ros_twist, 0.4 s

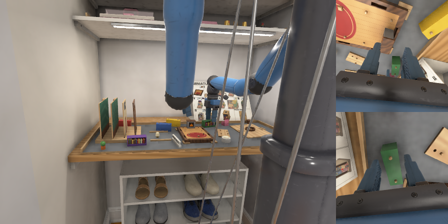R 604 -100 55, 0 0 -100, -97 -25 0, 47. L 538 71 111, 8 -27 -96, 99 12 5, 44. Base. Camera -384 322 328, 96 -15 -22, -15 -99 2

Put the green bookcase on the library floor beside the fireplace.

right_twist: {linear: {x: -0.002, y: 0.006, z: -0.030}, angular: {x: 0.00, y: 0.00, z: 0.00}}
right_gripper: {position: 0.047}
left_twist: {linear: {x: 0.021, y: 0.069, z: 0.008}, angular: {x: 0.07, y: 0.12, z: 0.68}}
left_gripper: {position: 0.047}
cmd_vel: {linear: {x: 0.000, y: 0.000}, angular: {z: 0.000}}
